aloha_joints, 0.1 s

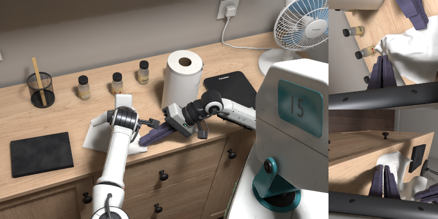R joints -8 41 7 131 -123 66 -98, 460 -234 859, 64 44 -63, 54 33 78, 4. L joints 91 -5 -92 68 -100 44 -75, 551 -248 945, 34 -63 -70, -30 63 -72, 2. Torso joints 306. Camera 176 516 1962, 19 -62 -76, -92 -39 9
[1.583, -0.082, -1.605, 1.193, -1.751, 0.763, -1.314, 0.01, -0.133, 0.724, 0.117, 2.291, -2.148, 1.156, -1.705, 0.03, 0.306]

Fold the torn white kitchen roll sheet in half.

[1.580, -0.147, -1.590, 1.089, -1.718, 0.771, -1.373, 0.00, -0.132, 0.725, 0.113, 2.286, -2.144, 1.159, -1.705, 0.06, 0.306]
